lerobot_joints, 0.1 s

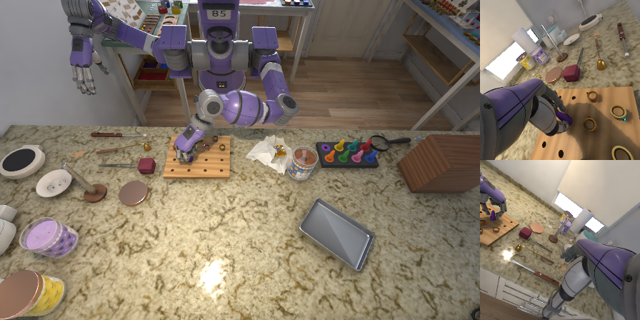R joints 110 119 -36 121 109 -86 18, 297 -437 207, 0 0 -100, 99 -12 0, 96, tips 15 -12 123, 21 106 124, 4 106 125, -13 107 122. L joints 114 12 -67 95 66 -78 25, 521 -121 53, 0 0 -100, -61 80 0, 18, tips 15 -30 125, 23 -64 125, 6 -62 126, -10 -40 66. Torso joints 331. Base. Camera 1003 16 694, -57 6 -82, 5 100 4
{"right_j1.pos": 110.3, "right_j2.pos": 119.2, "right_j3.pos": -36.2, "right_j4.pos": 121.2, "right_j5.pos": 108.7, "right_j6.pos": -86.1, "right_j7.pos": 18.0, "right_grip.pos": 100, "right_thumb_x.pos": 15.0, "right_thumb_y.pos": -12.0, "right_thumb_z.pos": 123.1, "right_index_x.pos": 21.1, "right_index_y.pos": 105.7, "right_index_z.pos": 124.2, "right_middle_x.pos": 4.0, "right_middle_y.pos": 106.3, "right_middle_z.pos": 125.3, "right_ring_x.pos": -12.5, "right_ring_y.pos": 106.7, "right_ring_z.pos": 121.6, "left_j1.pos": 113.5, "left_j2.pos": 11.9, "left_j3.pos": -67.0, "left_j4.pos": 94.7, "left_j5.pos": 65.8, "left_j6.pos": -78.1, "left_j7.pos": 25.1, "left_grip.pos": 19, "left_thumb_x.pos": 15.0, "left_thumb_y.pos": -29.9, "left_thumb_z.pos": 124.6, "left_index_x.pos": 23.5, "left_index_y.pos": -64.0, "left_index_z.pos": 125.5, "left_middle_x.pos": 5.9, "left_middle_y.pos": -62.4, "left_middle_z.pos": 125.8, "left_ring_x.pos": -9.9, "left_ring_y.pos": -40.5, "left_ring_z.pos": 66.0, "t1.pos": 331.1, "forward.pos": 0.0, "left.pos": 0.0, "turn_left.pos": 0.0}

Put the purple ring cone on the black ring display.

{"right_j1.pos": 110.3, "right_j2.pos": 119.1, "right_j3.pos": -36.2, "right_j4.pos": 121.2, "right_j5.pos": 108.7, "right_j6.pos": -86.1, "right_j7.pos": 18.0, "right_grip.pos": 100, "right_thumb_x.pos": 14.9, "right_thumb_y.pos": -11.9, "right_thumb_z.pos": 123.1, "right_index_x.pos": 21.1, "right_index_y.pos": 105.6, "right_index_z.pos": 124.3, "right_middle_x.pos": 3.9, "right_middle_y.pos": 106.2, "right_middle_z.pos": 125.3, "right_ring_x.pos": -12.6, "right_ring_y.pos": 106.7, "right_ring_z.pos": 121.6, "left_j1.pos": 113.0, "left_j2.pos": 12.1, "left_j3.pos": -67.1, "left_j4.pos": 94.8, "left_j5.pos": 65.4, "left_j6.pos": -77.8, "left_j7.pos": 25.1, "left_grip.pos": 10, "left_thumb_x.pos": 15.0, "left_thumb_y.pos": -34.9, "left_thumb_z.pos": 124.6, "left_index_x.pos": 23.5, "left_index_y.pos": -59.0, "left_index_z.pos": 125.5, "left_middle_x.pos": 5.9, "left_middle_y.pos": -56.4, "left_middle_z.pos": 125.8, "left_ring_x.pos": -9.9, "left_ring_y.pos": -40.5, "left_ring_z.pos": 66.1, "t1.pos": 331.2, "forward.pos": 0.0, "left.pos": 0.2, "turn_left.pos": 0.0}
